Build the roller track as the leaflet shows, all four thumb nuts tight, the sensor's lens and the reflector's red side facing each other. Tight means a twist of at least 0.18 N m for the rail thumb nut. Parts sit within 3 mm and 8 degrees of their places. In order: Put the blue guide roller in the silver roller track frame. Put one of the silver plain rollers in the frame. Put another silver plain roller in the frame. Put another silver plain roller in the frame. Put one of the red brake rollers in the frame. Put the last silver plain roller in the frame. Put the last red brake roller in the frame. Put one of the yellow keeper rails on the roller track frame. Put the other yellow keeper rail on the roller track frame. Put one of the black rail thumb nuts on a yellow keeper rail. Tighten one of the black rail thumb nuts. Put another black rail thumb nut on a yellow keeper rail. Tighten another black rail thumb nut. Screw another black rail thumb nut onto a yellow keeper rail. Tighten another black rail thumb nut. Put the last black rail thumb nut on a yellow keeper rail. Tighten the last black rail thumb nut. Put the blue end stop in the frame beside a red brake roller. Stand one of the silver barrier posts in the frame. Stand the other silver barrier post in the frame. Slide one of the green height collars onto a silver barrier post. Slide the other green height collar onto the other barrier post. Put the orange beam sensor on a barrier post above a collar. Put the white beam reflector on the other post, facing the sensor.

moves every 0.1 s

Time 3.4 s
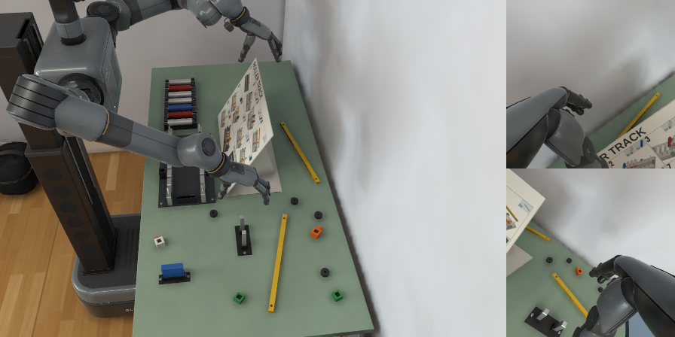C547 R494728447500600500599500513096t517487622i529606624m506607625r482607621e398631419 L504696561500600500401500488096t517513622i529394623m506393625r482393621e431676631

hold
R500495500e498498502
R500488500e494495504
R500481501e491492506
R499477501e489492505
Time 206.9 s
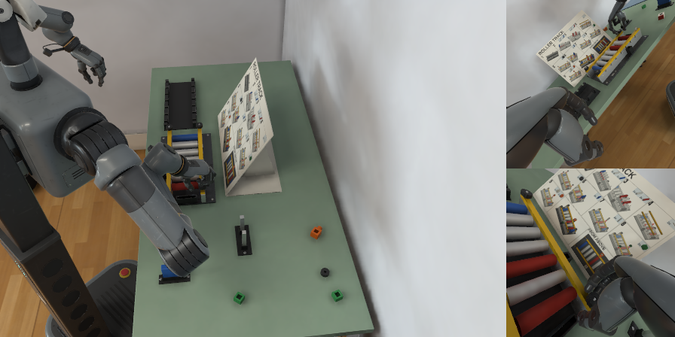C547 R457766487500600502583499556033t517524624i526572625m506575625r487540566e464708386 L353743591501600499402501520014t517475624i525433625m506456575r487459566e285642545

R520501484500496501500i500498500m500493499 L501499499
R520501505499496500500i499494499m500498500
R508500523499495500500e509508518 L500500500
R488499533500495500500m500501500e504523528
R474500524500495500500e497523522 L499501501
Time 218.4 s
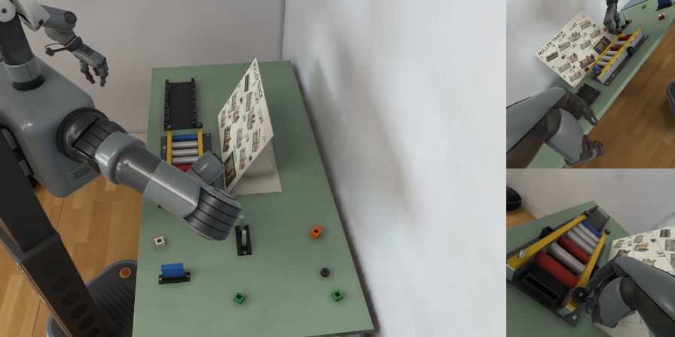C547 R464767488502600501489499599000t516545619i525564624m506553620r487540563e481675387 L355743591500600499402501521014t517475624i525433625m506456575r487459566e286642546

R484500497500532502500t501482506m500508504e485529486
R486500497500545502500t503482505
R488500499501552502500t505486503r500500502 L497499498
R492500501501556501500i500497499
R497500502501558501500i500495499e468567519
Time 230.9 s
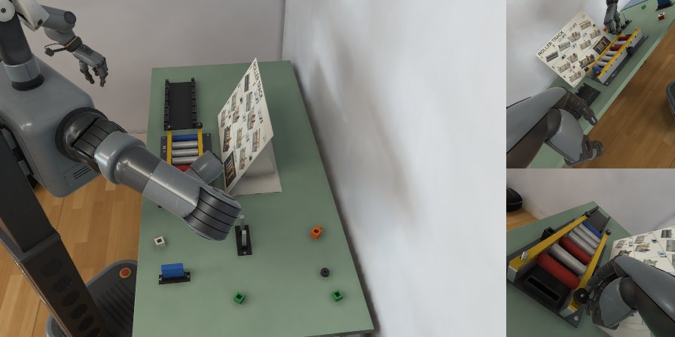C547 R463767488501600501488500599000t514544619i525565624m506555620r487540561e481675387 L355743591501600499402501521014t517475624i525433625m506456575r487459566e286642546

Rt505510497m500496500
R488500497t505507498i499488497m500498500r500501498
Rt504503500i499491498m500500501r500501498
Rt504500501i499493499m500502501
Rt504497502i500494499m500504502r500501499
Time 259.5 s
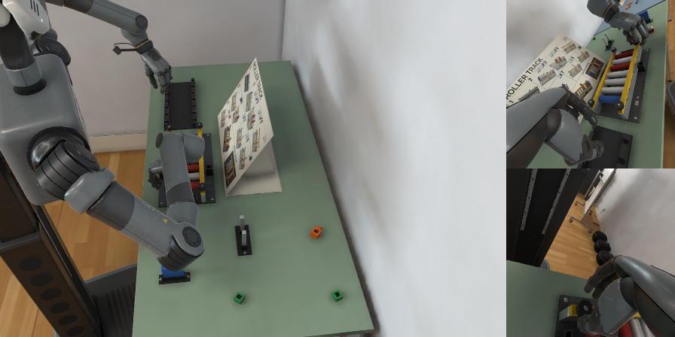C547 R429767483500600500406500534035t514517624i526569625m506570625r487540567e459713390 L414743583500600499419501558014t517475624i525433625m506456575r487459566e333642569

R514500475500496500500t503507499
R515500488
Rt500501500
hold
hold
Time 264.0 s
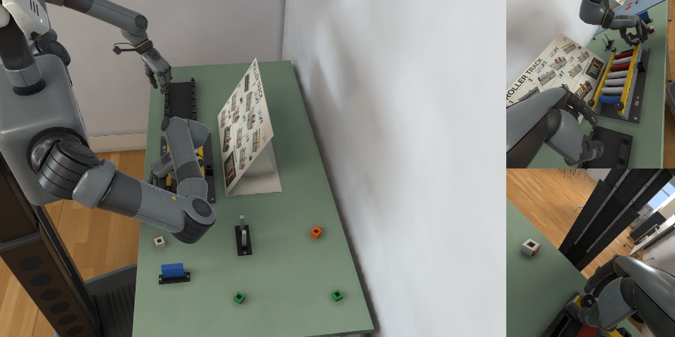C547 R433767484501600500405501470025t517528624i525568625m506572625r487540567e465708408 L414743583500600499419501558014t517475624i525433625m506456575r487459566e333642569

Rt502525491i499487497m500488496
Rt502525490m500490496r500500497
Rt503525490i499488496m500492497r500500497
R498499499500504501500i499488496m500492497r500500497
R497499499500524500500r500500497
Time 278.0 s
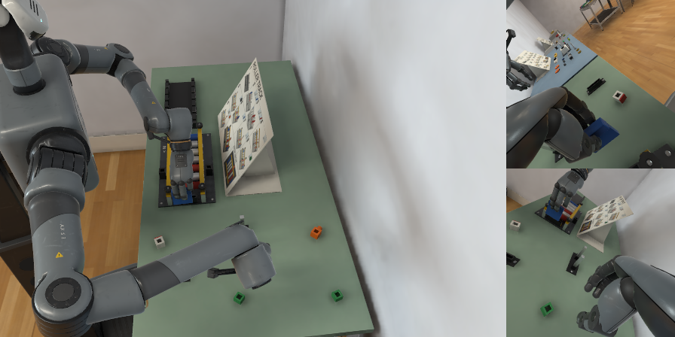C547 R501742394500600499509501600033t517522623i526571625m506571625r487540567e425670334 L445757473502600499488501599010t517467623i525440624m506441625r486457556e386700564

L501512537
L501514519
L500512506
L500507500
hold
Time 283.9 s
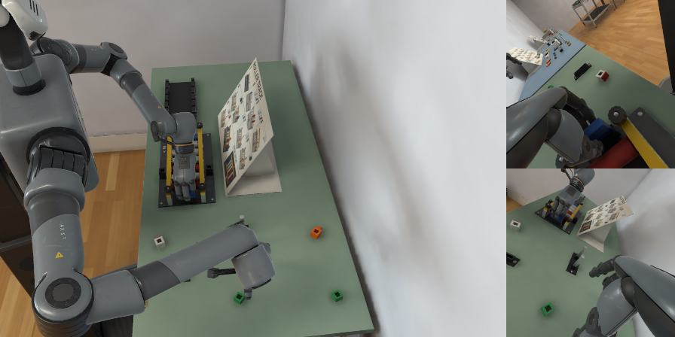C547 R501742394500600499509501600071t517487622i529605624m506544575r487540567e425670334 L445770482504600502492498600024t517474623i525433625m506433625r487460563e382701565

R500501504500501500500t500518502i499484502 L500482501
R499502508 L491477514500495500500
R498503512500501500500t499511500i499491499 L476479533499488500500
R497504518500502500500t499510499i499492499 L467482547499483501500
R496505523t500513500i499491500 L465484553499482501500
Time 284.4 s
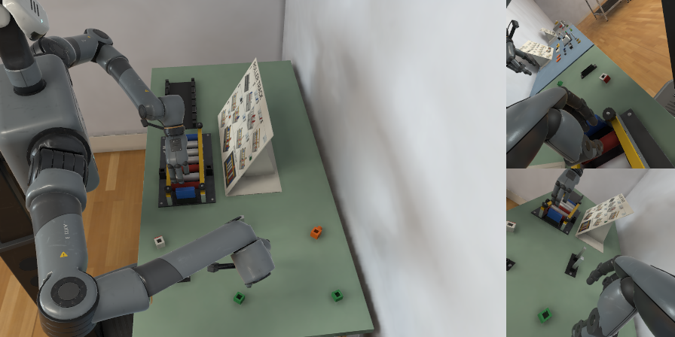C547 R500744400500600499511501599041t517508624i527586625m506544575r487540567e427670335 L437760494503600502477499597024t517473623i525433625m506433625r487460567e366691574

R497507526500502499500t500512500i499488500 L468485556499483501500
R498509527501503500500t500510500i499488500 L473486558499484501500
R497509527501503500500t500507500i499488500 L477487559500484501500
R497508528500503499500t500507500i499494500 L479487561500485501500
R497508528t500507500i499494500 L481488562499486501500
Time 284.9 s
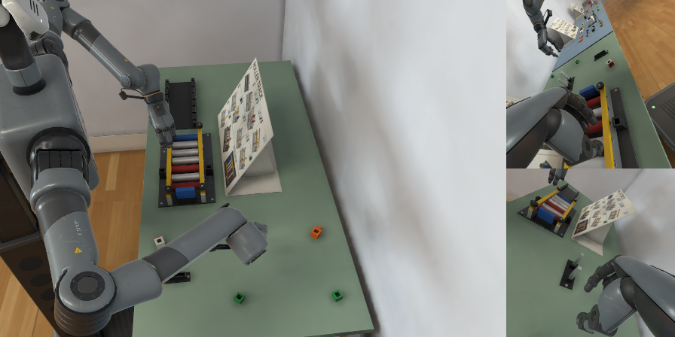C547 R499748414500600499516501599018t517522624i526570625m506544575r487540567e433670337 L423753526502600501449500586024t517473623i525433625m506433625r487460567e340660576

R497508528500502500500t500503500i500496500 L484488563499486501500
R497508528501503500500t500500499 L487488563500486501500
R497508528501503500500t500506498i499492498m500500499r500500499 L489488563500487501500
R497508526t500501500i500499500m500500499r500501500 L490489563499488501500
R497507525500502499500m500500501 L492490562499489500500
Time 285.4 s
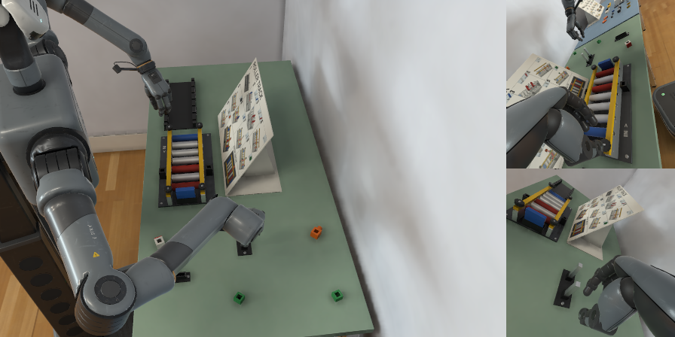C547 R497753429499600500520500598008t517528623i525562624m506544574r487540566e438680341 L416747560501600501429500570024t517473623i525433625m506433625r487460567e334642569

R497506523500503499500m500500501 L493491556499490500500
R497505521 L494493547499491501500
R498505517500501500500 L496495534500494501500
R499506513500501500500 L498497521500496500500
R499507508 L499498511
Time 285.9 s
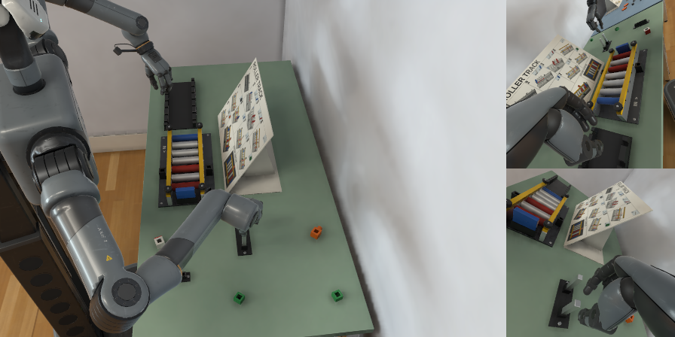C547 R496756440500600499523501597011t517526624i525565625m506544575r487541567e441689346 L414743583500600499420501560024t517473623i525433625m506433625r487460567e334641569

R499508503
R499507500
R500504499
R500502500
R500501500
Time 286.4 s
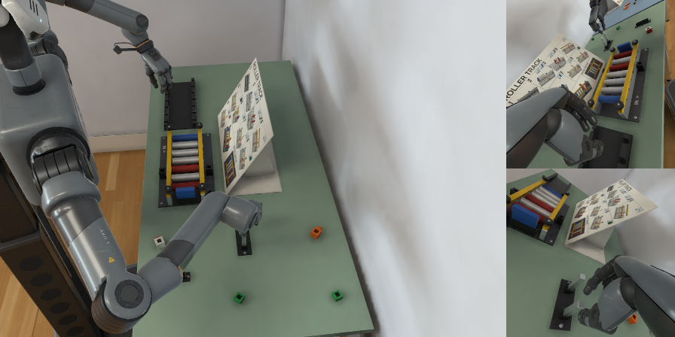C547 R496759440500600500524500597011t517526624i525565625m506544575r487541567e441691346 L414743583500600499420501559024t517473623i525433625m506433625r487460567e334642569

hold
hold
R500501500
R500505500
R500510500501501500500
R500514500
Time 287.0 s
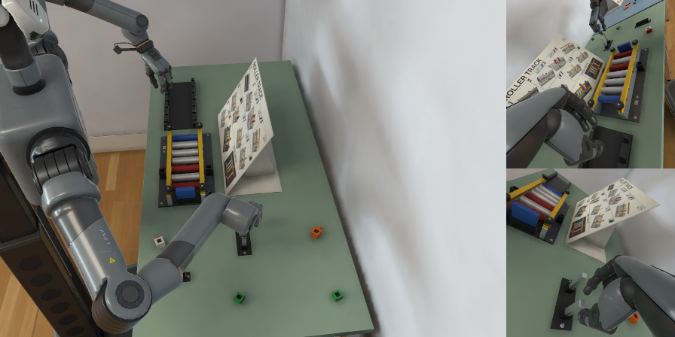C547 R496760440500600500524500597011t517526624i525565625m506544575r487541567e441692347 L414743583500600499420501559024t517473623i525433625m506433625r487460567e334641569

R500515499
R500512499
R499508500
R500504500
hold
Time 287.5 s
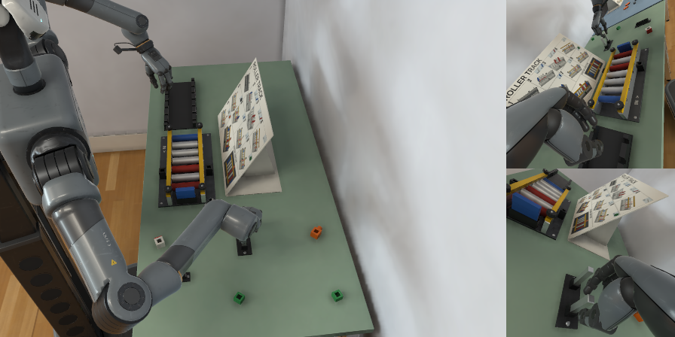C547 R496767440500600500524500597011t517526624i525565625m506544575r487541567e440695348 L414743583500600499420501559024t517473623i525433625m506433625r487460567e334641569

hold
Rt500504500i499496500
Rt500506500i499494500
Ri499494500
Rt500505500i499494500
Rt500505500i499494500
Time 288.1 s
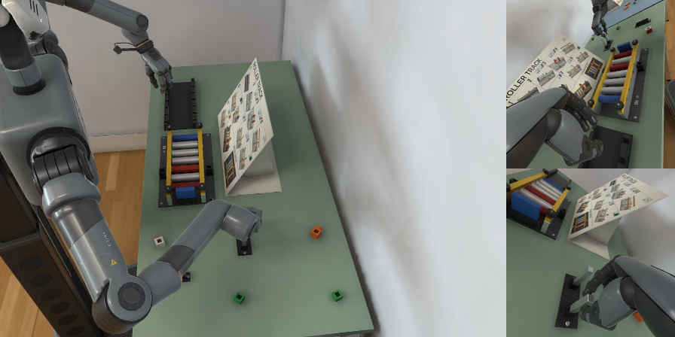C547 R496767440500600501524500597003t517532624i525559625m506544575r487541567e440695348 L414743583500600499420501559024t517473623i525433625m506433625r487460567e334641569

Ri499493500
Rt501503499i500495498m500500499
Rt501509497i499490495m500500497r500500498
Rt502515495i499485493r500500497
Rt503516494i499485493m500500497
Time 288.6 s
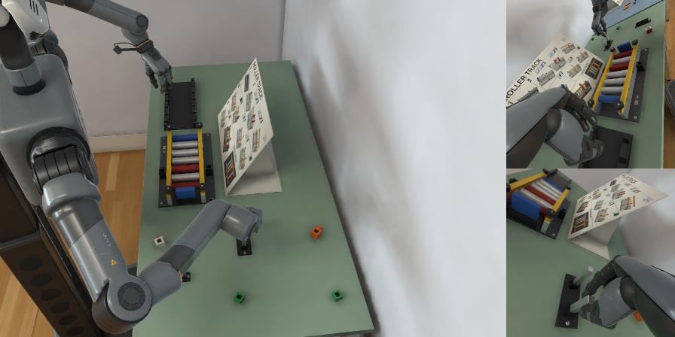C547 R496767440500600500524500597000t516534623i524556625m506544573r487541565e440695348 L414743583500600499420501559024t517473623i525433625m506433625r487460567e334642569

Rt503516495i499484494m500500497r500500497
Rm500500497r500500497
Ri499484493m500500497
Rt504515495m500500497r500500497
hold
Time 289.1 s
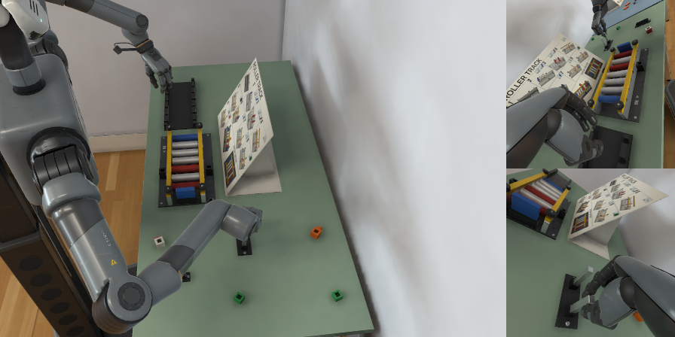C547 R496767440500600501524499597000t515535623i524555625m506544568r487541561e440695348 L414743583500600499420501559024t517473623i525433625m506433625r487460567e334641569

R500498500m500500497r500500497
R500490500
R499478500m500500497r500501497
R496462503
R491450508
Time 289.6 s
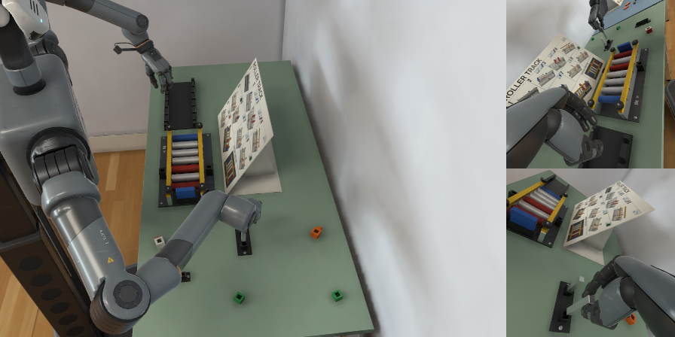C547 R495754441500600501524499597000t515535623i524555625m506544565r487542557e441690346 L414743583500600499420501559024t517473623i525433625m506433625r487460567e334642569

R479454520t505516495m500501499r500501499
R466466533
R463479544
R465489550
R470496555
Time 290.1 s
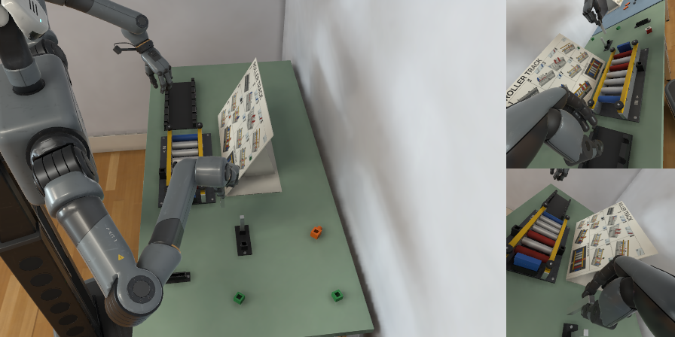C547 R479741459500600500525500597000t515535623i524556625m506545564r486543556e446694351 L414743583500600500420501559024t517473623i525433625m506433625r487460567e334641569

R474499558
R478500559
R480502560
R483505561
R486508561
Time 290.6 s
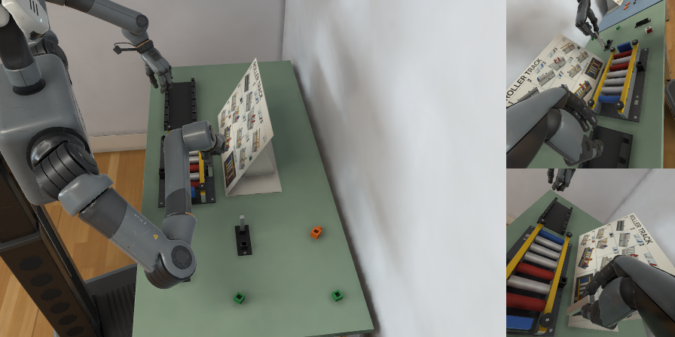C547 R468742492500600500525500597000t515535623i524556625m506545564r486543556e456712380 L414743583500600500420501559024t517473623i525433625m506433625r487460567e334641569

R489510560
R490514556
R493522539
R497529520
R500525506
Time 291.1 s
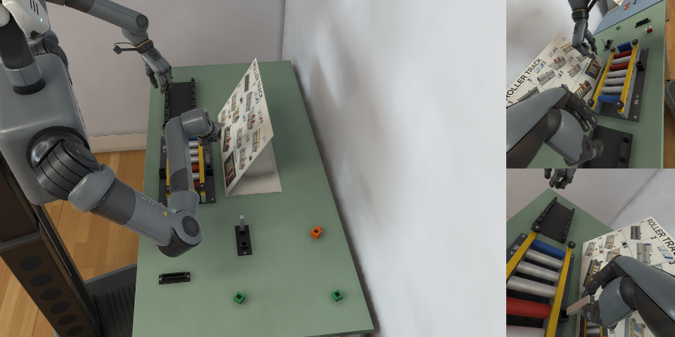C547 R463751516500600500525500597000t515535623i524556625m506545564r486543556e457717404 L414743584500600499420501559024t517473623i525433625m506433625r487460567e334641569

R501517499 L500499499
R501509498
Rt506516495
hold
hold
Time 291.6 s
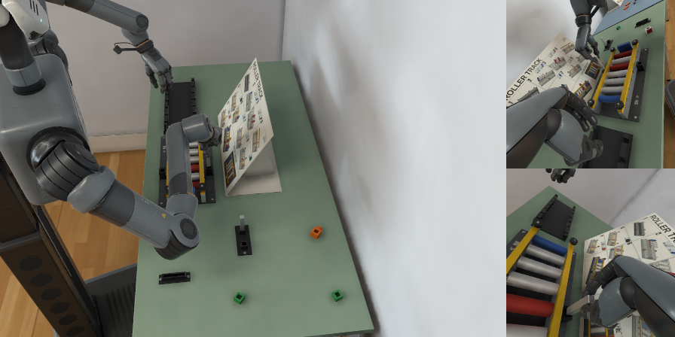C547 R463756516500600501525499597000t516534623i524556625m506545564r486543556e455719403 L414743584500600499420501559024t517473623i525433625m506433625r487460567e334642569

R500501499500505500500
R500502500499509500500
R499502500
R499502500
R500505500
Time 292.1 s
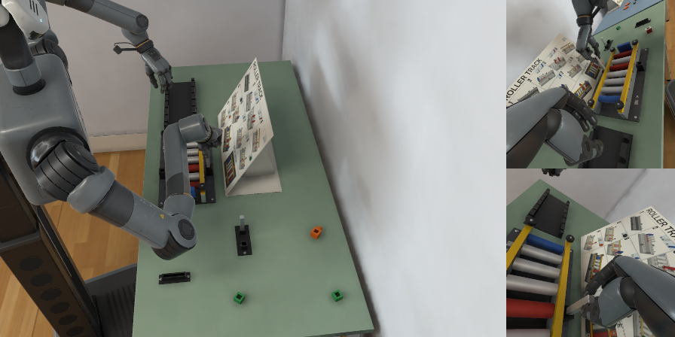C547 R463757516500600500533500595000t516534623i524556625m506545564r486543556e454720404 L414743584500600499420501559024t517473623i525433625m506433625r487460567e334642569

R500508500
R500513500
R500517500
R500518500
R500514500
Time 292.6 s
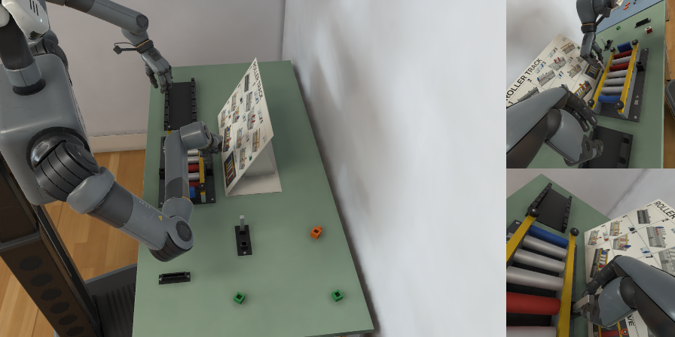C547 R463765516499600500532500595000t516534623i524556625m506545564r486543556e452722404 L414743584500600499420501559024t517473623i525433625m506433625r487460567e334642569

R500508499
hold
R500501499500501500500
R500501500
hold
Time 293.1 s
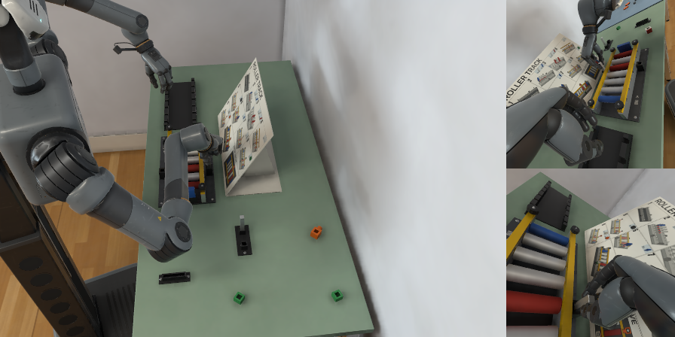C547 R463766516500600500533500594000t516534623i524556625m506545564r486543556e451723404 L414743584500600499420501559024t517473623i525433625m506433625r487460567e334641569

Rt504512496i499488495
Rt501504499i499496499
Rt500499500i500501500
Rt500499500i500501500
Rt500498500i500502500
Rt500498500i500502500
Rt501495500i501506500m500500502r500499502
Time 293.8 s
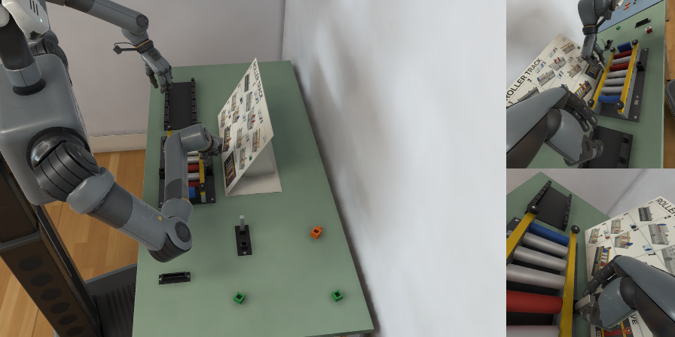C547 R463767516500600500533500594004t515531623i525559625m506545564r486543556e451723404 L414743584500600499420501559024t517473623i525433625m506433625r487460567e334642569

Rm500499505r500499505
Rt501498500m500500506r500497506
Rm500500506r500498506
R500498500m500500506r500499505
R500489500r500500504
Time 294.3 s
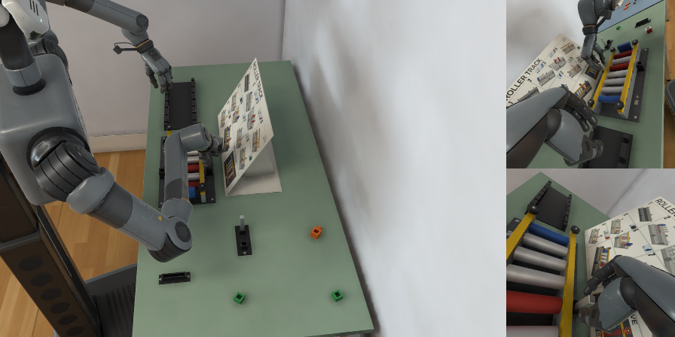C547 R463766516499600500533500594009t516529623i525564625m506544572r487540564e451723404 L414743584500600499420501559024t517473623i525433625m506433625r487460567e334642569

R501478497500501500500t500499500i500502500m500499503e508494498
R507471485500509500500
R514470471500519500500m500500501
R521478456500529500500
R525487447500536500500
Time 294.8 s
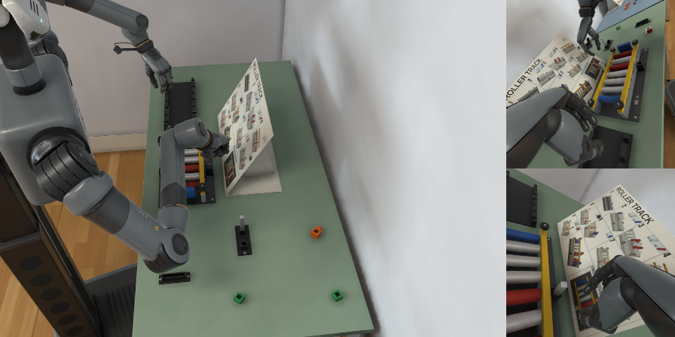C547 R469753505500600501556500583010t516528623i525566625m506544575r487540566e450723396 L414743584500600499420501559024t517473623i525433625m506433625r487460567e334642569

R527495442499539500500
R528499442499540499500
R528501442499540499500e480506477
R528501442499539500500e482504481
R528503442499539500500e483504485
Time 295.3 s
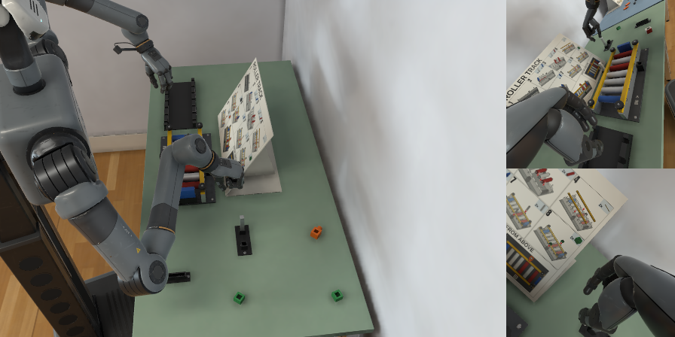C547 R484752474500600501597500524011t516528623i525566625m506544575r487540566e439727382 L414743584500600499420501559024t517473623i525433625m506433625r487460567e334642569

R526505445499537499500
R521509455499530499500
R515512467499522500500
R508514482499513500500
R503513494
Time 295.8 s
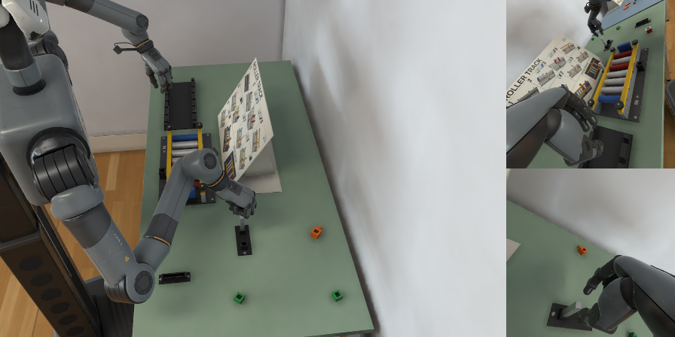C547 R493757453500600501597500476011t516528623i525566625m506544575r487540566e431729378 L414743584500600499420501559024t517473623i525433625m506433625r487460567e334642569

R500508499
R500503500
hold
hold
R500505500
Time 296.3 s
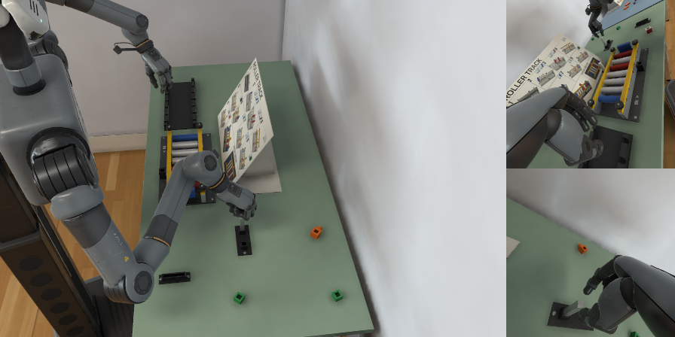C547 R493759453501600501597500476011t516528623i525566625m506544575r487540566e431729378 L414743584500600499420501559024t517473623i525433625m506433625r487460567e334642569

R500510500
R500514500
R500516500
R500513500e500499498
R500508500
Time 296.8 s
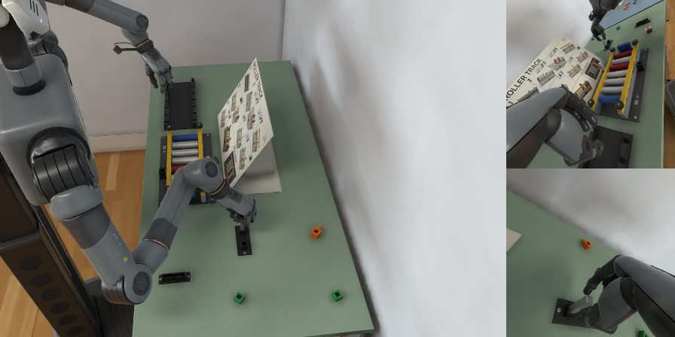C547 R493766453501600500597500476011t516528623i525566625m506544575r487540566e430729378 L414743584500600499420501559024t517473623i525433625m506433625r487460567e334642569

R500503500
hold
hold
Rt500505500i499494500
hold
Ri499493499
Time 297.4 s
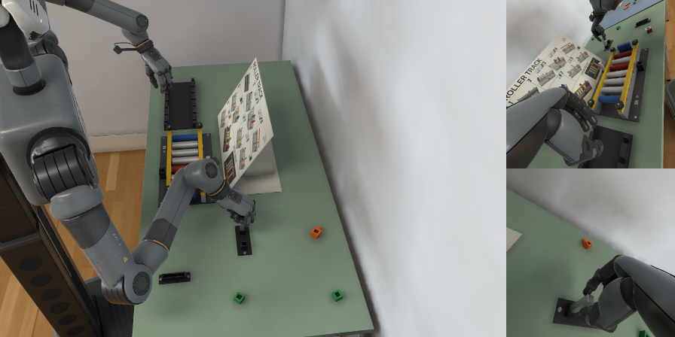C547 R493766453501600501597500476006t516531624i525562625m506544575r487540566e430729377 L414743584500600499420501559024t517473623i525433625m506433625r487460567e334642569

Rt500504500i499493499
Rt500504500i499494500
Rt501502500i500497500
Rt501505498i500496498m500500499
Rt502511496i499490495m500500497r500500498
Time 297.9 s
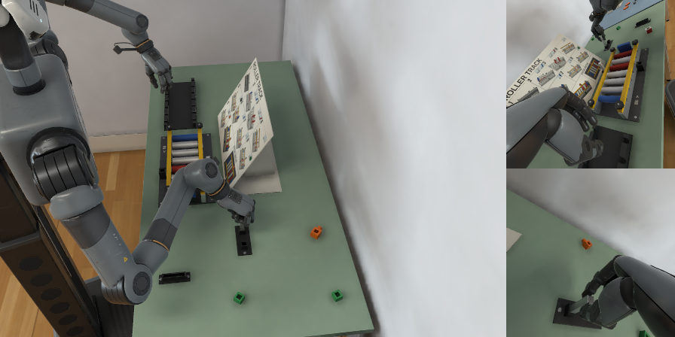C547 R493766453501600501597500476001t516533624i524557626m506544575r487540566e430729377 L414743584500600499420501559024t517473623i525433625m506433625r487460567e334642569

Rt502515494i499486493r500500497
Rt502514495m500500497
Rt503514496i499486494m500500497r500500497
Rm500500497r500500497
Rm500500497
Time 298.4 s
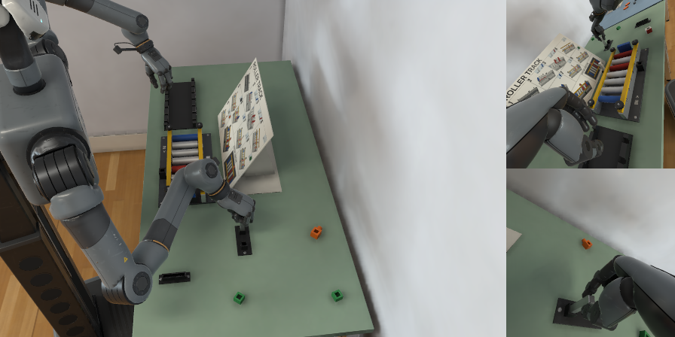C547 R493766453501600501597500476000t515535623i524556624m506544570r487540562e430729377 L414743584500600499420501559024t517473623i525433625m506433625r487460567e334642569

Rm500500497r500500497
hold
R500495500m500500497r500501497
R500487500
R499473501
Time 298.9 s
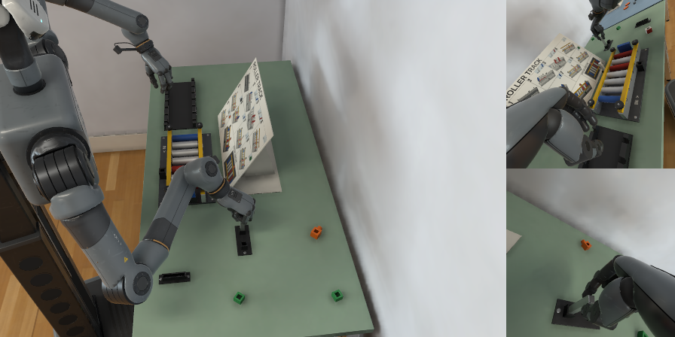C547 R493765453501600501597500476000t515535623i524556624m506544566r487540558e430729378 L414743584500600499420501559024t517473623i525433625m506433625r487460567e334642569

R496458503m500501498r500501499
R487454511500493500500e512497506
R473462523499481500500e512496503
R462473531499474500500m500500499r500501499e509497502
R457481535500471500500e508498504
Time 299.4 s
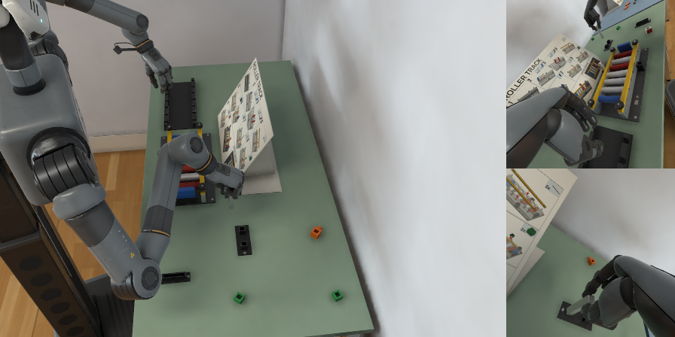C547 R483744462501600500600499499000t515535623i524556624m506545564r487542557e435728380 L414743584500600499420501559024t517473623i525433625m506433625r487460567e334642569

R455488537500470500500e508499507
R454494538500470501500e507500510
R454497539500470501500e508500512
R454499539501470501500e509500515
R453501539501470501500e509500518
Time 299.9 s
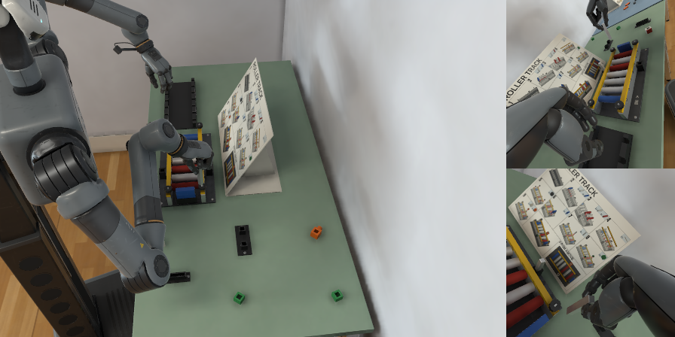C547 R458740482501600500586499552000t515535623i524556624m506545563r486542556e440727386 L414743584500600500420501559024t517473623i525433625m506433625r487460567e334642569

R453502539500470501500
R454503538500469501500
R454507538501470501500
R455511538501471501500
R457514536501471501500
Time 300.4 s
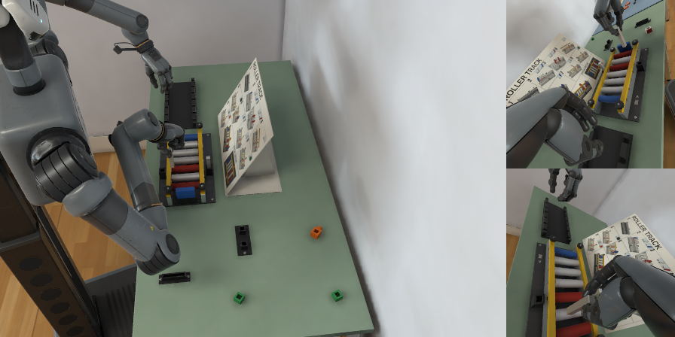C547 R436742501500600500550499587000t515535623i524556624m506545563r486542556e444727399 L414743584500600500420501559024t517473623i525433625m506433625r487460567e334642569

R467519528501477501500t505514495
R481527516501488501500e501499506
R492527506501496501500
R498520501501499500500
R500512500
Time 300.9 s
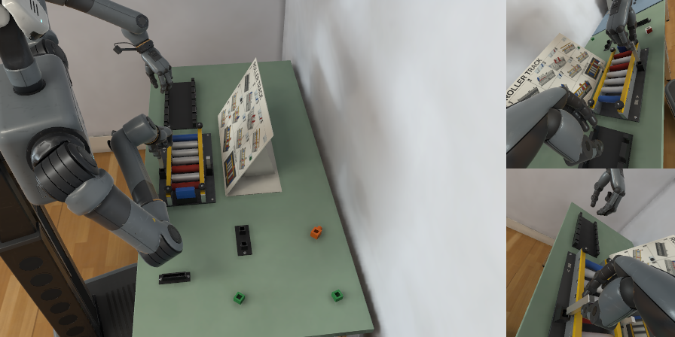C547 R424754511500600501525499597000t516535623i524556624m506545563r486542556e445727403 L414743584500600499420501559024t517473623i525433625m506433625r487460567e334642569

hold
R500501500
hold
hold
R500501500500502500500
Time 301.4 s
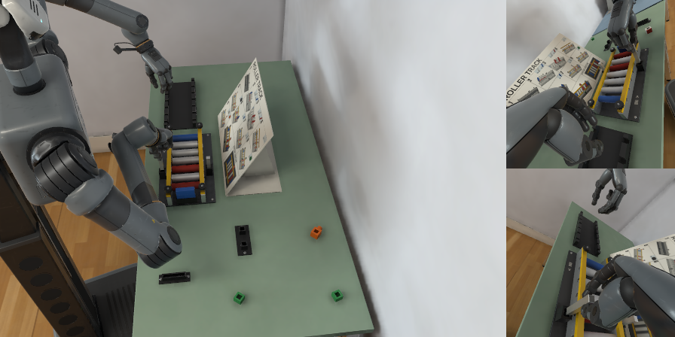C547 R424756511500600501525499597000t516535623i524556624m506545563r486542556e444728403 L414743584500600499420501559024t517473623i525433625m506433625r487460567e334642569

R499503500499504501500
hold
R499502500500501500500
R500504500
R500508500
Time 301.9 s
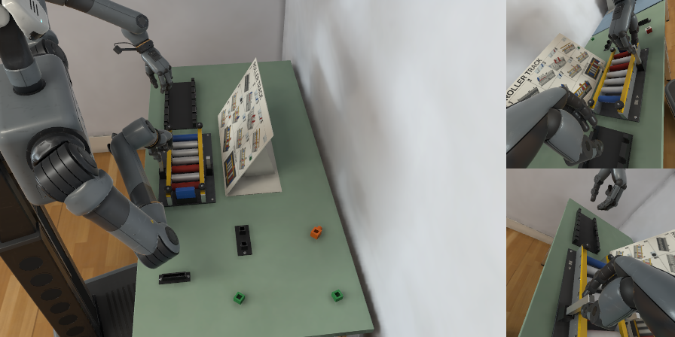C547 R424758511499600501528500596000t516535623i524556624m506545563r486542556e443728403 L414743584500600499420501559024t517473623i525433625m506433625r487460567e334642569

R500514500
R500518499
R500517499
R500514500
R500508500
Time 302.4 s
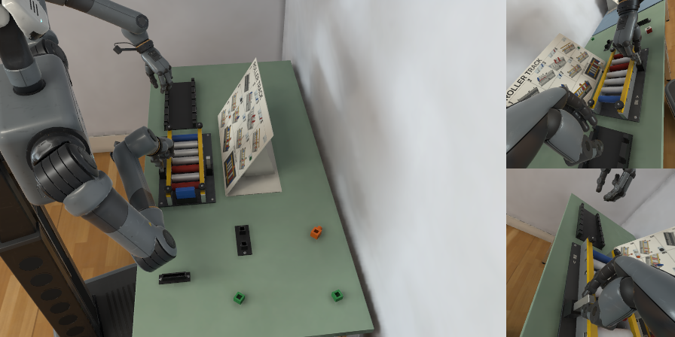C547 R424766511500600501528500596000t516535623i524556624m506545563r486542556e441729401 L414743584500600499420501559024t517473623i525433625m506433625r487460567e334642569

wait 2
Rt503510497i499489496
Rt501503499i500496499
Rt500499500i500501500
Rt500499500i500501500
Rt500498500i500502500
Rt500498500i500502500
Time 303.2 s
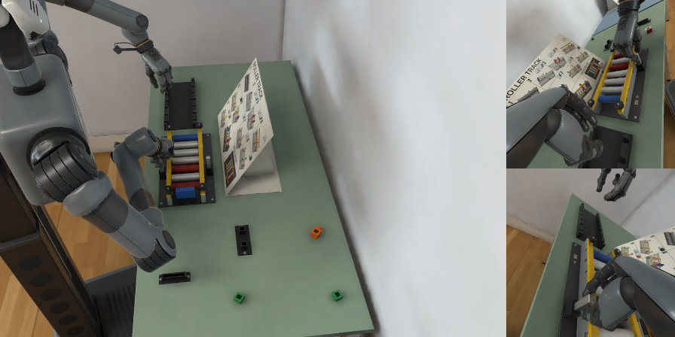C547 R424766511500600501528500596003t516532623i525559625m506545563r486542556e441729401 L414743584500600499420501559024t517473623i525433625m506433625r487460567e334642569

Rt500497500i500503500
hold
Rt501499500i500503500m500499505r500499504
Rt501499500m500498507r500499505
R500498500i500502500m500499509r500499505
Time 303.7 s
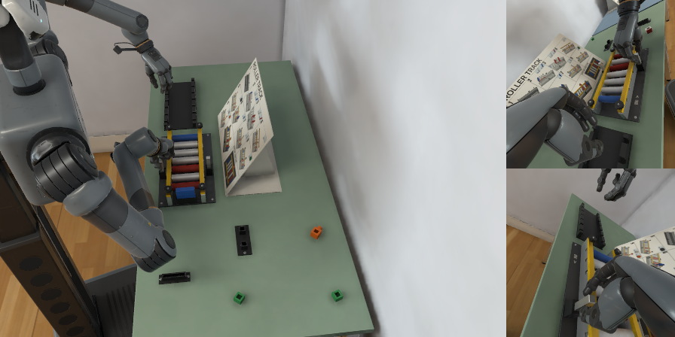C547 R424766511500600500528500596006t516530623i525562625m506543568r487541560e441729401 L414743584500600499420501559024t517473623i525433625m506433625r487460567e334642569

R500489500r500499506
R503480498500501500500t500496501i500504501m500501505r500499505
R516477488500504500500t501492501i501508501r500499504
R531479476500507500500r500500502
R542487466500510500500t500495500i500505500e510489464
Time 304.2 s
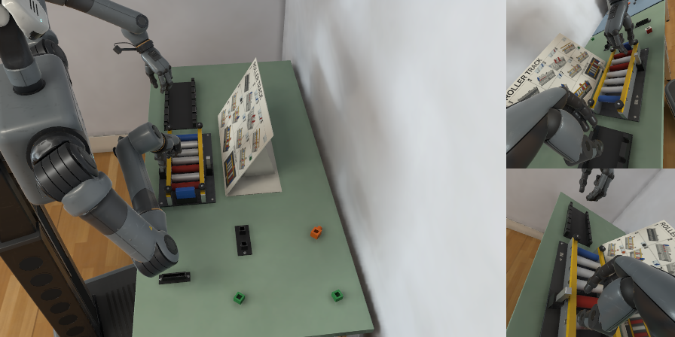C547 R430757506500600501534499594016t517524624i526569626m506544575r487540566e443728396 L414743584500600499420501559024t517473623i525433625m506433625r487460567e334642569

R548494461500511500500r500500501
R550497459500512500500
R549498460499512500500t500499500
R549499460499512499500
R550499460500511499500
